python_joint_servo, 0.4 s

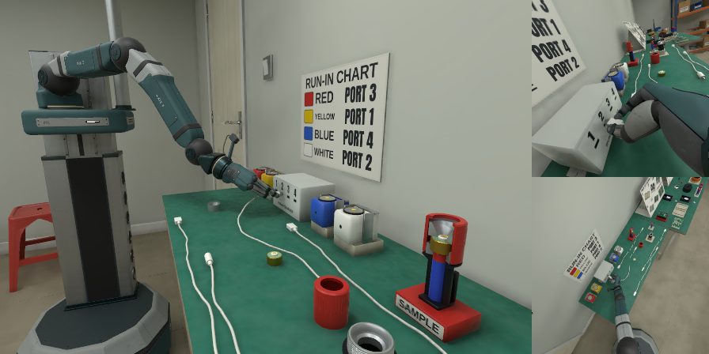R joints -48 76 70 -28 71, 550 602 854, -2 84 -55, 100 -2 -5, 5, tips 17 32 124, 16 58 125, 6 46 62. Torso joints 707. Base. Camera 1272 364 1060, -94 28 -21, 29 96 -1
arm.servo_j([-0.841, 1.330, 1.217, -0.488, 1.238])
arm.gripper.move(0.005)
arm.move_thumb(0.017, 0.032, 0.124)
arm.move_index(0.016, 0.058, 0.125)
arm.move_middle(0.006, 0.046, 0.062)
torso.move(0.707)
base.move(0.000, 0.000, 0.000)

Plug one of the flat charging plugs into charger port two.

arm.servo_j([-0.852, 1.333, 1.177, -0.417, 1.241])
arm.gripper.move(0.000)
arm.move_thumb(0.021, 0.071, 0.104)
arm.move_index(0.024, 0.021, 0.102)
arm.move_middle(0.007, 0.045, 0.062)
